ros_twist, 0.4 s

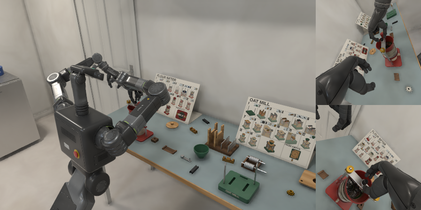R 449 127 264, 5 -1 -100, 96 26 4, 25, tips 14 27 124, 23 67 125, 6 69 124, -10 41 60, -21 40 55. L 456 345 306, 0 0 -100, -56 83 0, 36, tips 15 -21 125, 24 -72 126, 6 -72 125, -10 -40 66, -21 -39 60. Base. Camera -493 -1056 991, 62 64 -46, 70 -71 -6

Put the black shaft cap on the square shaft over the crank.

right_twist: {linear: {x: -0.001, y: -0.001, z: 0.027}, angular: {x: 0.00, y: 0.00, z: 0.00}}
right_gripper: {position: 0.026}
right_thumb: {thumb_x: 0.000, thumb_y: 0.000, thumb_z: 0.000}
right_index: {index_x: 0.000, index_y: 0.000, index_z: 0.000}
right_middle: {middle_x: 0.000, middle_y: -0.003, middle_z: 0.001}
right_ring: {ring_x: 0.000, ring_y: -0.002, ring_z: 0.006}
right_little: {little_x: -0.001, little_y: -0.001, little_z: 0.004}
left_twist: {linear: {x: 0.000, y: 0.000, z: 0.000}, angular: {x: 0.00, y: 0.00, z: 0.00}}
left_gripper: {position: 0.036}
left_thumb: {thumb_x: 0.000, thumb_y: 0.000, thumb_z: 0.000}
left_index: {index_x: 0.000, index_y: 0.000, index_z: 0.000}
left_middle: {middle_x: 0.000, middle_y: 0.000, middle_z: 0.000}
left_ring: {ring_x: 0.000, ring_y: 0.000, ring_z: 0.000}
left_little: {little_x: 0.000, little_y: 0.000, little_z: 0.000}
cmd_vel: {linear: {x: 0.000, y: 0.000}, angular: {z: 0.000}}
